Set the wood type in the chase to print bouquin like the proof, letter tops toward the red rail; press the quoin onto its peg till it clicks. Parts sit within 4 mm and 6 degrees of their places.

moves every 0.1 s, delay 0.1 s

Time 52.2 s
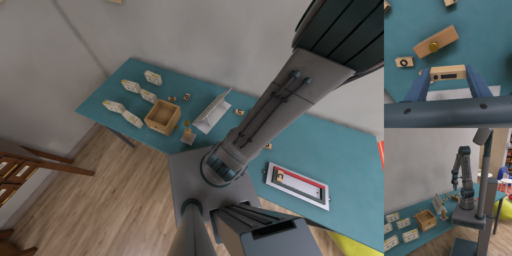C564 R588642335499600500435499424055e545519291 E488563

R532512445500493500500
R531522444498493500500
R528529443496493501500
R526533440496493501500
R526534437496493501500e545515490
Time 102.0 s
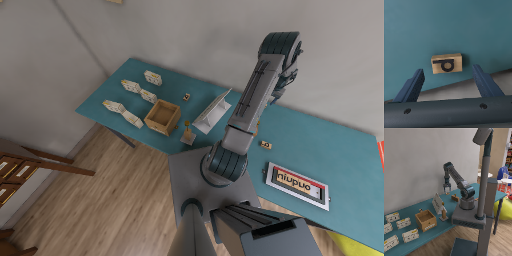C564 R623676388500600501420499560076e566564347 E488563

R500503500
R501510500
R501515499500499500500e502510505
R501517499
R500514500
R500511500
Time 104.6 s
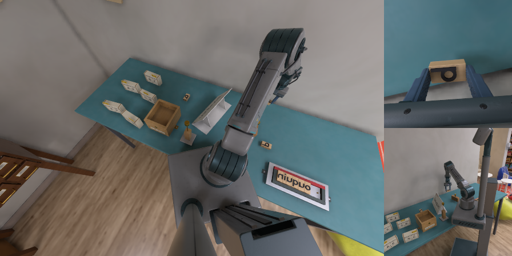C564 R624672385500600501417499555055e565560345 E488563

R513492443500480500500
R515492435500477500500
R515492431500475500500
R514493431500475500500
R513495432499475500500e515483462
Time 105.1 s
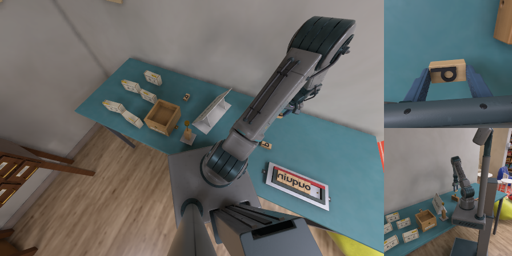C564 R631668353500600501402500517055e573547328 E488563

R513496433499475500500e515486463
R514499434500475500500e517489461
R515501434500475500500
R514501433500475500500
R512500434500475500500
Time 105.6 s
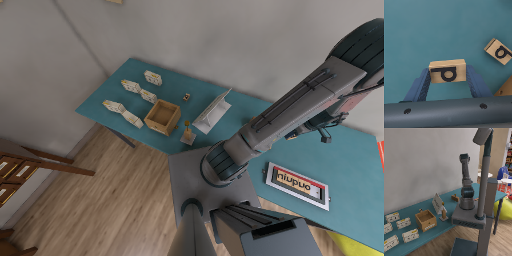C564 R638667317499600501404500471055e582540307 E488563

R512499435501475499500
R512499435502475498500
R513499434503476498500
R514499434503476498500
R515502435503475497500
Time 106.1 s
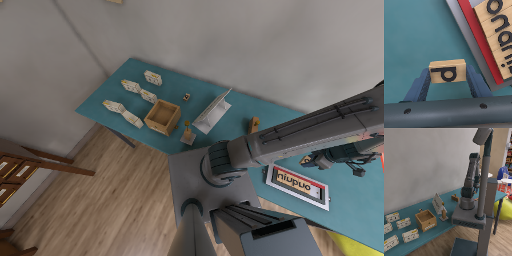C564 R645667281501600504427504432055e589538281 E488563

R514506438503476496500
R511512447503480497500e506515445
R508516459502484497500e504518446
R505514476503491497500e501514459
R502508490503496497500e499509475
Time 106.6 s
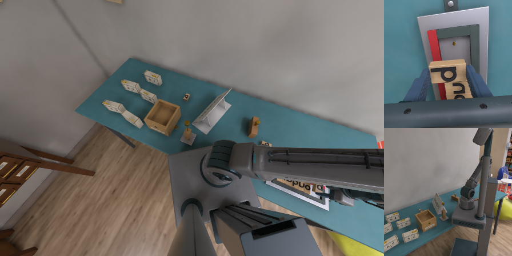C563 R651672254503599510457511410055e592545252 E488563

R501503498e499504488
Re500502496
hold
hold
R500505499
R500509498
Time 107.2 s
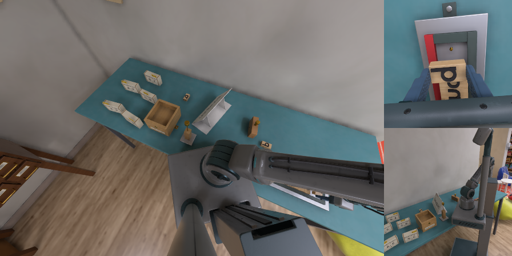C564 R651674252505599512459513410055e592547245 E488563

R500511498e504508492
R500509498e503508491
R499505497e501505491
R498502496499500501500e500502495
R498503498493500504500e507501512
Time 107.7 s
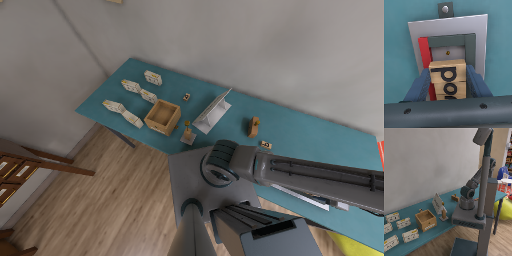C564 R651678251505599512459513410055e593550241 E488563

R499506500488500506500e514502530
R500508501490500504500
R500506501
R498503501
R497502501
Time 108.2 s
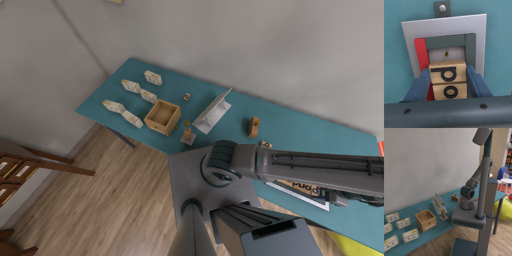C564 R651680251499600500459500409055e598551250 E488563

R496502502
R495502502
hold
hold
hold
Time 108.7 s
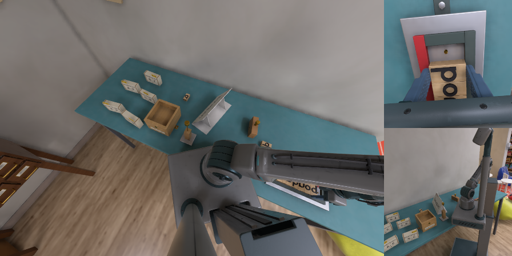C564 R650680252500600500459500409055e597550250 E488563

R498502501500500501521
hold
hold
hold
R500494500
R501485499
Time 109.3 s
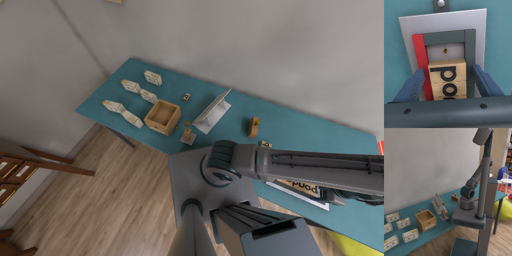C564 R649681252499600500459499409076e598551250 E488563

R501480498
R501480499
R501485500
R500493500
R500498500
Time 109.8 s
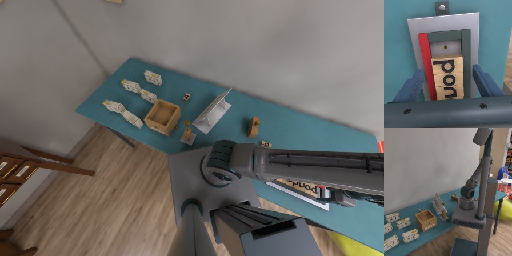C564 R650672252499600500459500409076e593546250 E488563

hold
hold
B497500500
B490500500
B480500500
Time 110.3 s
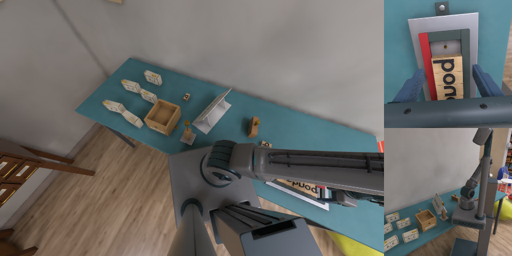C564 R650672251499600500459499409076e593546250 E488563

B468500499
B458500498
B450500498
B443500499
B438500499
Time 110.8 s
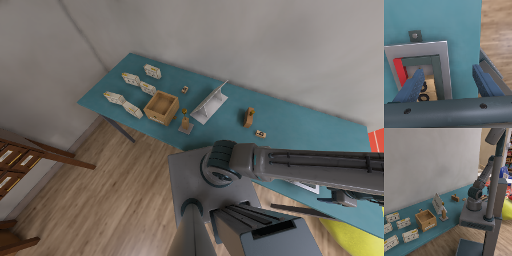C564 R650672251499600500459499409076e592546253 E488563

R500500499 B434500499
B432500499
B432500500
B435500500
B439500500
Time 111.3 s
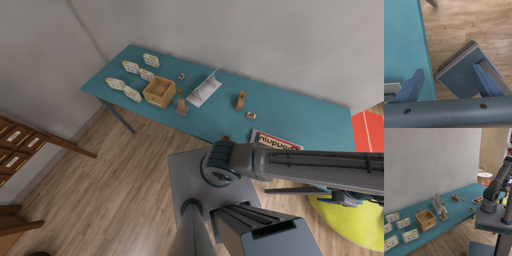C563 R650672252499600500459500409076e592546254 E488563

B445500500
B453500500
B461500500
B471500500
B482500500
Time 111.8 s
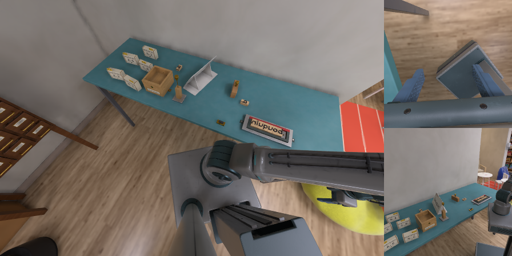C563 R650672252499600500459500409076e592546252 E488563

hold
hold
hold
hold
hold
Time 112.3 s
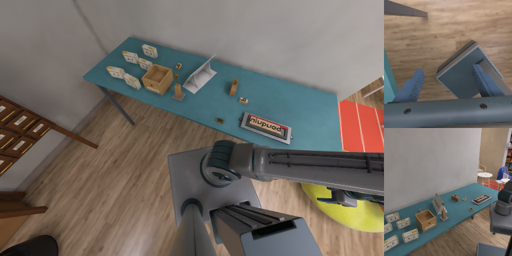C564 R650672252499600500459500409076e593546250 E488563

hold
R498499504500501500480
R495498509500503500500
R488497522500508500500
R480495536500512500500
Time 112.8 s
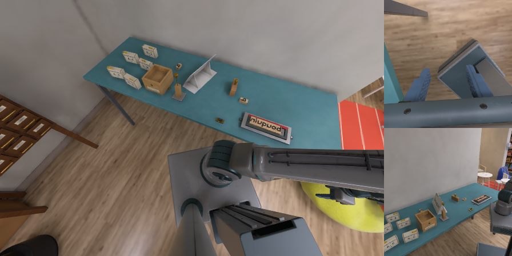C563 R648671254499600500455500410056e592545252 E488563

R473493548500516500500
R469493554500519500500
R465493555500521500500
R462493554500521500500
R460493553500520500500
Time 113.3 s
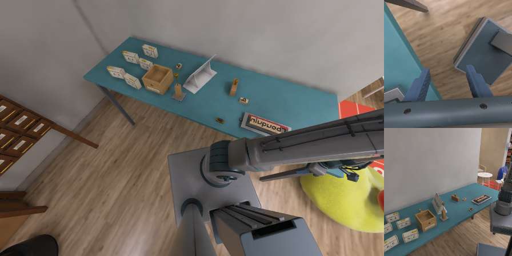C564 R632668281500600500429500430056e586536269 E488563

R460493553500520500500
R459496551500520501500
R458499550500520501500
R457501548500520501500
R456502546501520500500
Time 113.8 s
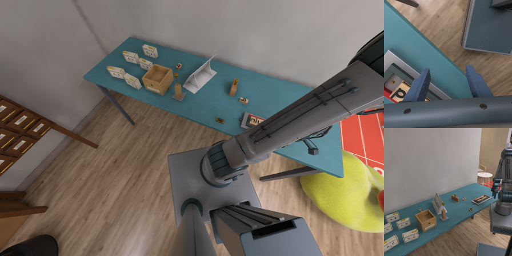C564 R611666309500600500408500461056e574529289 E488563

R454504543501520500500
R452506541500520500500
R450508541500520501500
R449510542500520501500
R448511540500521500500
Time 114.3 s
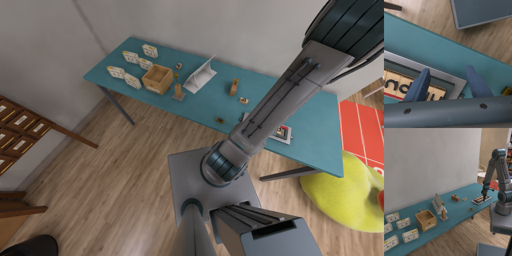C564 R585669332500600501400500497056e561528307 E488563

R447511539500520500500
R445511536501520500500
R444510533501520501500
R449509528500518501500
R457508523500515500500
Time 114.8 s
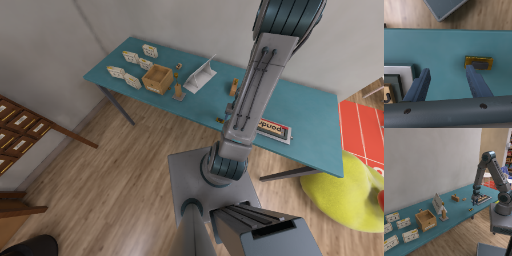C564 R556675351500600501406500534056e543532325 E488563

R471506515501509500500
R485503508501504501500
R495500503500502501500
hold
R500500500
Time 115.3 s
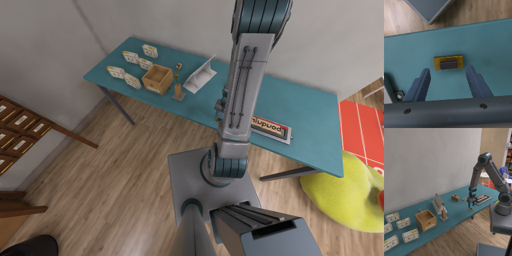C564 R546677357500600501411500546056e533535330 E488563

hold
hold
hold
R500507500
R500514501500499500500
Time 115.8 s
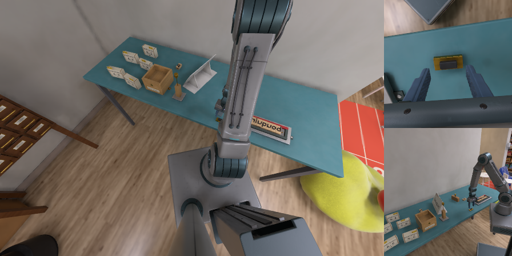C564 R546677357500600501411500546056e533535330 E488563

R500516501
R499514501
R499510500
R499507500
R500504500
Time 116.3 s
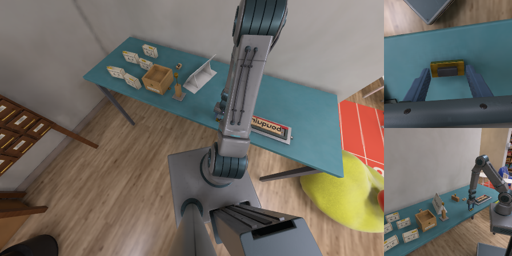C564 R545684357500600501411500545056e536540336 E488563

hold
hold
R500500500500500500464
hold
hold
hold
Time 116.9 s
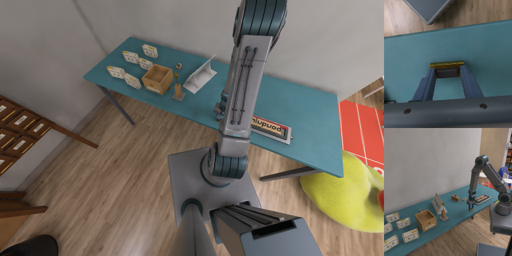C564 R545685357500600501411500545031e537540337 E488563

R500498500
R500491500
R500482500
R500472499
R500468499
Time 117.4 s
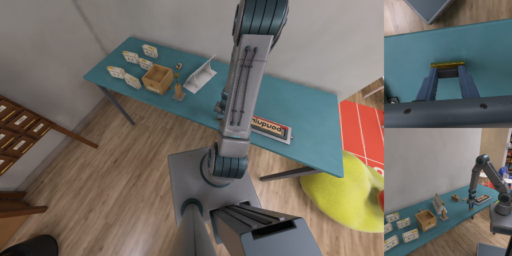C564 R545683357500600501411500545031e535538334 E488563

R500478499
hold
R500500500
hold
R500499500
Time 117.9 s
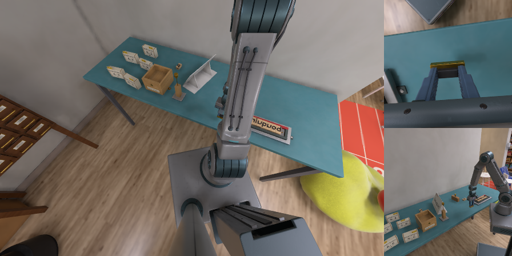C564 R546673357500600501411500545031e531532326 E488563

R504498499501502500500
R510497497501505500500
R526494493500511500500
R541492490500518500500
R554490487500525500500
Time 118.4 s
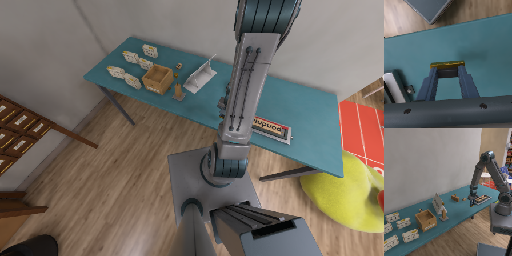C564 R551671355500600501415499553031e534531325 E488563

R561489484500529500500
R565490483500530500500
R567493484500530500500
R567496484501530499500e525509505
R567499484502531499500
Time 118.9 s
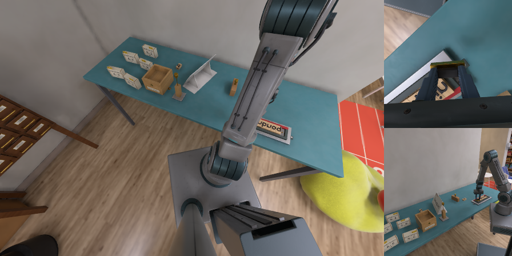C564 R583666347500600501452499588031e547531322 E488563

R565500483503530499500
R565501483504530499500
R565502483504530499500
R565505484504529499500
R559510486505526500500
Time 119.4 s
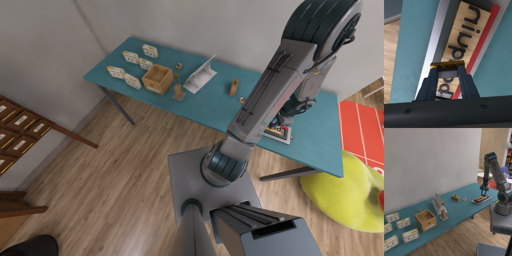C564 R618667338503600506507494600031e564538324 E488563

R549514488505522500500
R531511493504515499500
R515506498504508499500
R505502500
hold
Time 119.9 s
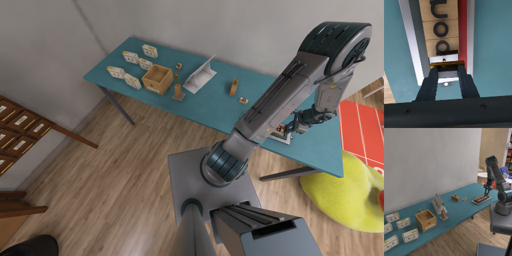C564 R640672333506599512541486590031e579547323 E488563

hold
hold
hold
hold
R498507500
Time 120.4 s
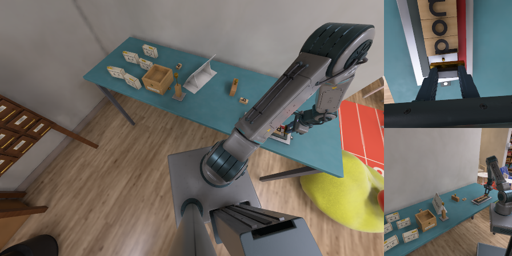C564 R641672333506599513541485590031e579547323 E488563

R496512500
R495510501
R495504502
R496504502
R499506501
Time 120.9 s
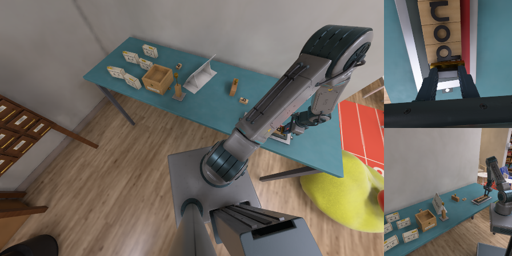C564 R639676333506599513541485590031e581549323 E488563

R501506497500500500500
R502503495499500500500
R502503497493500503500
R501504502488500506500
R501504504490500504500
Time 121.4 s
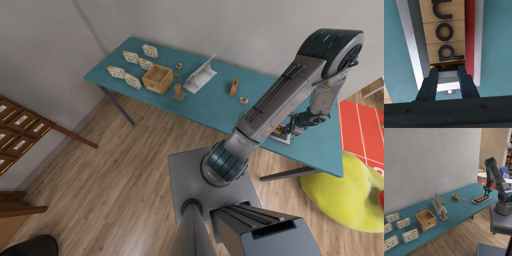C563 R639679333503600507541493591031e581552326 E488563

R501502503
R501501502500500499500
hold
hold
R500505502
